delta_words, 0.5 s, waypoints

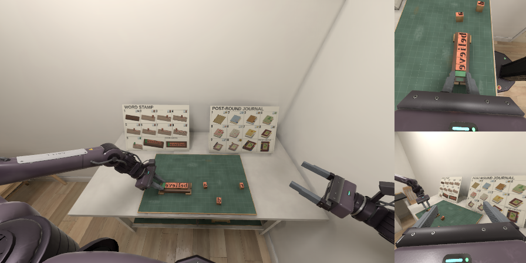R 348 400 239, -67 8 74, 75 5 66, 110. L -176 620 318, 57 82 -2, -3 -1 -100, 25. Base. Camera 1476, 0 65 76, 100 0 0

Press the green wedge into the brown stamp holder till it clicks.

R right 1 tipaway 0 L down 4 away 1 ccw 1 open 19 B500500500
